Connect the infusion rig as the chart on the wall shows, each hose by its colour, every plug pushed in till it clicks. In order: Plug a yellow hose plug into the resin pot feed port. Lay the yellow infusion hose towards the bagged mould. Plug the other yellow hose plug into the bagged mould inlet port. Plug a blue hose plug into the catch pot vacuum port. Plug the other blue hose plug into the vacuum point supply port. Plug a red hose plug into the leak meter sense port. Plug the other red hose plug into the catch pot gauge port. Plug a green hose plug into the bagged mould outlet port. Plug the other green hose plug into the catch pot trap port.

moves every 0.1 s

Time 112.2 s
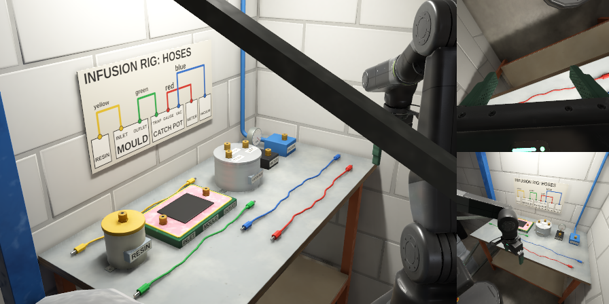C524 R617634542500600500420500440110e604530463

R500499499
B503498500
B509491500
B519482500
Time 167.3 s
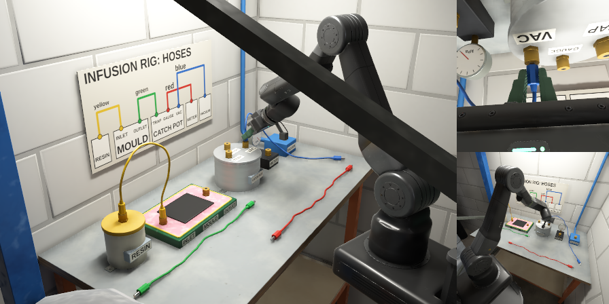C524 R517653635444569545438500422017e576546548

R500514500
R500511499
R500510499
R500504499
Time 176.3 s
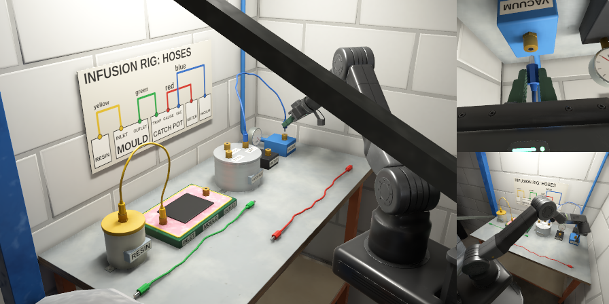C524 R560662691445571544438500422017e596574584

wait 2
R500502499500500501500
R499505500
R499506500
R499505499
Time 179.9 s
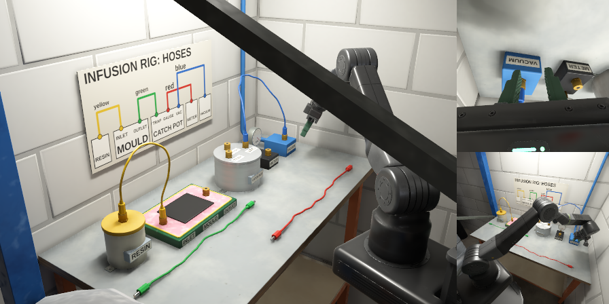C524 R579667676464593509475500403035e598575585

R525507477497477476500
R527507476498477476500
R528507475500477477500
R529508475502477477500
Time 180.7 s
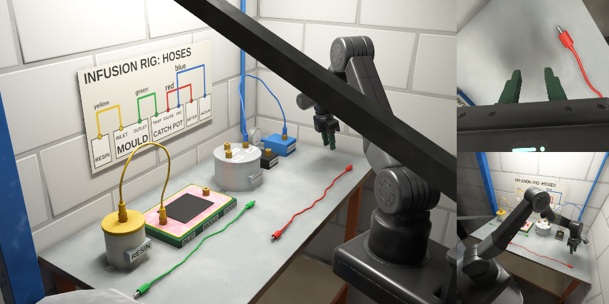C524 R603674657526596512542500409035e592564575

R522505481510480483500
R518504484510482485500
R514503487509485488500
R511503489508487490500
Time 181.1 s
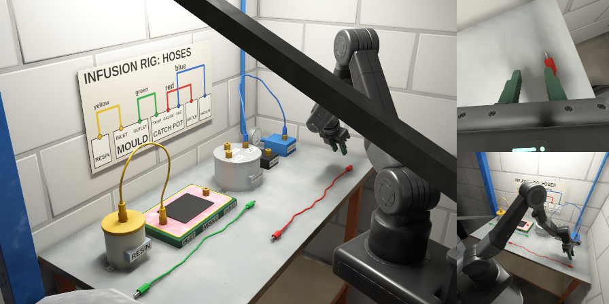C524 R612676650540585534564500423035e593558570

R509503491508488492500
R509503492507490493500
R509503493507491494500
R508503494506491495500
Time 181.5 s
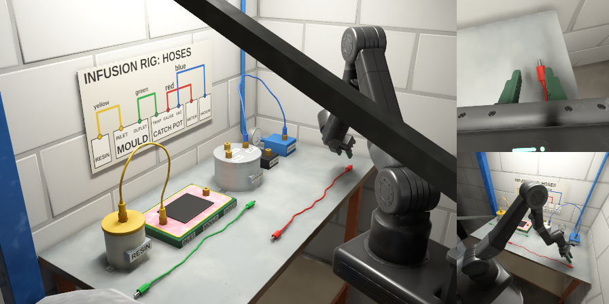C524 R616678647543576549575500434035e599557570

R507505493505492496500
R505508494504495497500
R504511495503497499500
R502509497
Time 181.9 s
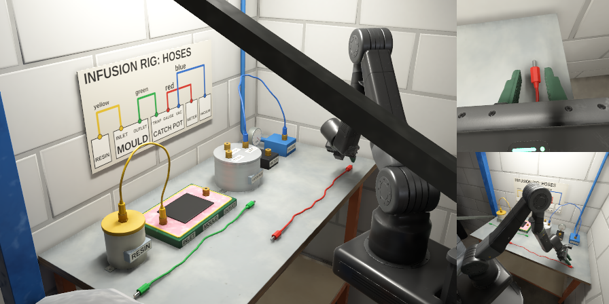C524 R618682644542571557580500441035e604559573

R502505498
hold
hold
R499498498
R501502500
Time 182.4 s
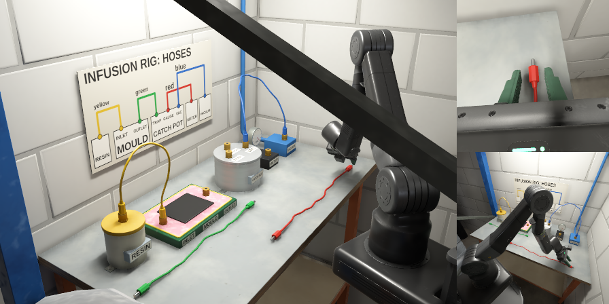C524 R618683644541571557581501441035e604560574

R503510503500500499500
R504516505
R503516504
R502512502
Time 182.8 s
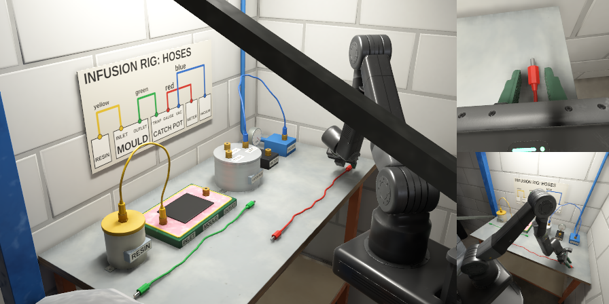C524 R620689646542571557581500441035e605565578

R501508499
R501504499
hold
hold
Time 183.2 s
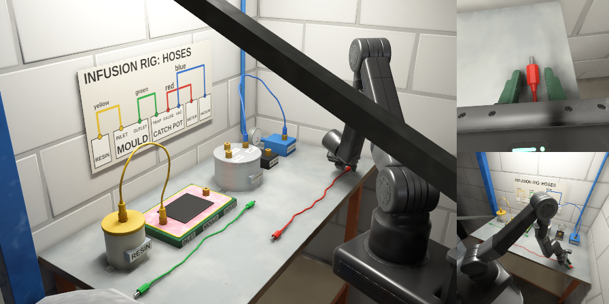C524 R620692647542571557581500441035e606567580

R499499498500499500465
hold
R500499499
hold
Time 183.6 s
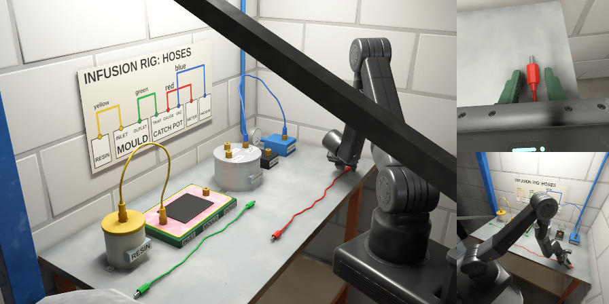C524 R620692646541571557581500442035e606566580

hold
hold
hold
hold
R498488499499501500500
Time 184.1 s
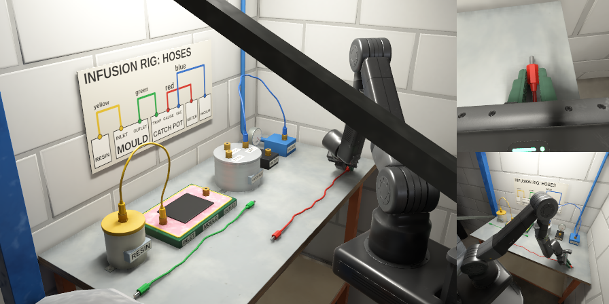C524 R620692646541571557581500442017e606566580

R497478499498502501500
R493478499495503503500
R491486500493505505500
R489491501492506506500
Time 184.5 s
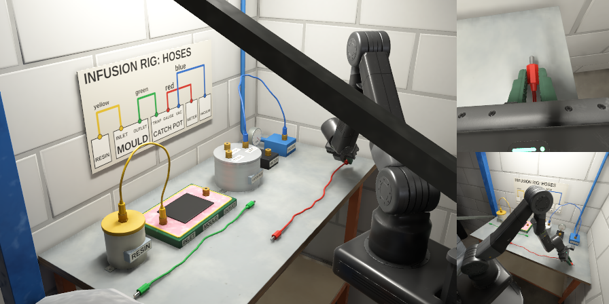C524 R618684647541576550578499438017e602560574

R488493501493505506500
R488493501493505506500
R488494501492506507500
R484494501491507508500
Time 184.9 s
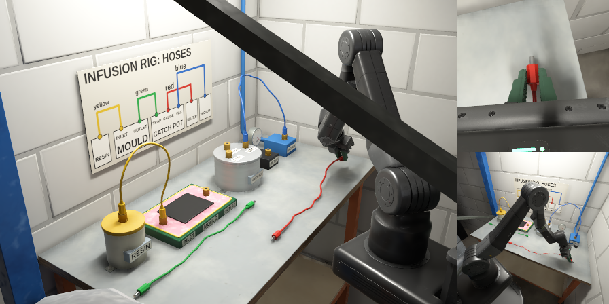C524 R613682648536585538573500432017e595559571

R480494501491508509500
R475493502490509511500
R470492503488509513500
R465490504487510515500
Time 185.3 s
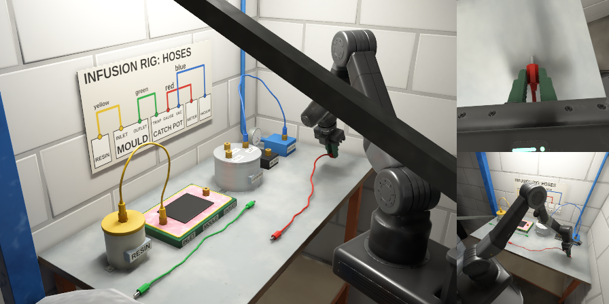C524 R602679650525595521564500423017e591560571

R461488504488511516500
R458487505489511517500
R457486505489511517500
R456486506489510518500
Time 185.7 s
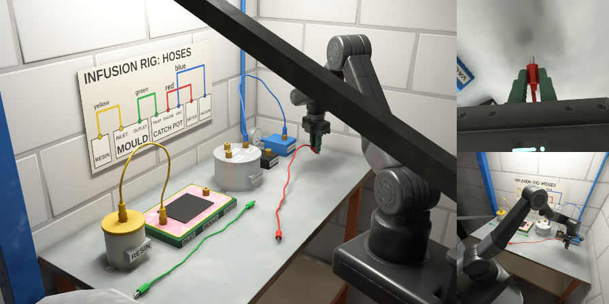C524 R584674652503600502552500414017e589564574

R456485506490511518500
R458485506491511518500
R459486506492511519500
R460487506492512520500
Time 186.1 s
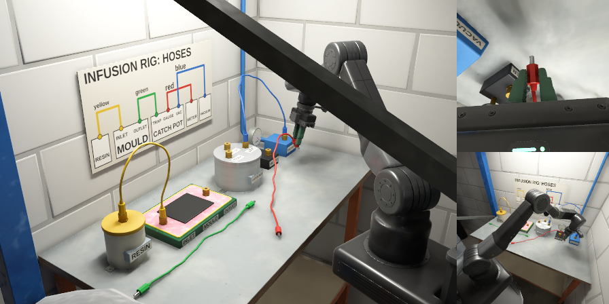C524 R565668655476596490538500408017e588569578

R462487505493513521500
R464488505494513521500
R467490505495513521500
R472495504496511520500
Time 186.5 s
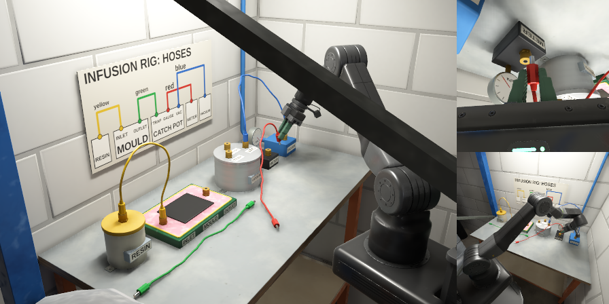C524 R549663658446583489521500402017e589572581

R477499503497510517500
R484506502498507511500
R490511500499503505500
R495509500
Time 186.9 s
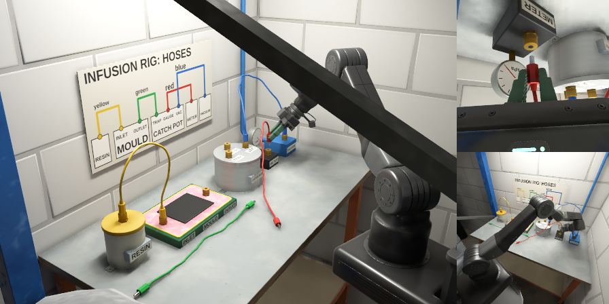C524 R541665659431572492512501401017e590575583

R499503499499501500500
hold
hold
hold
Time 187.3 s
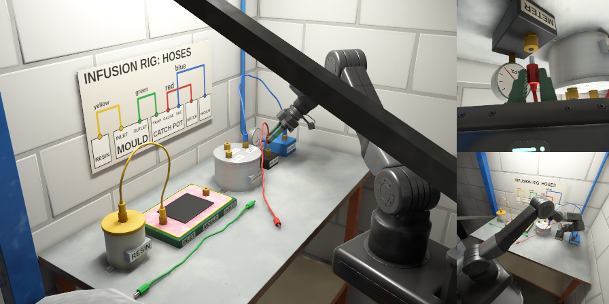C524 R541666660431572492511500401017e590576583

R500502499
R501504499500500501500
R501505499
R500505498
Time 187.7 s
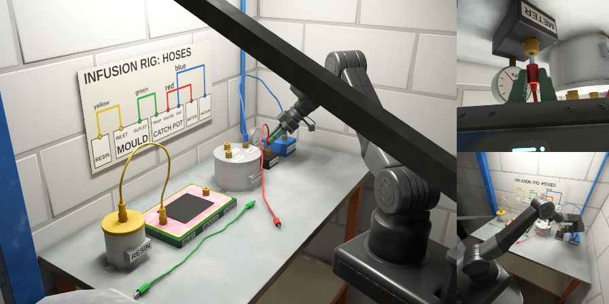C524 R541668660430571492511500401017e590577584

R500505498
R500506499
R500507499
R500509499
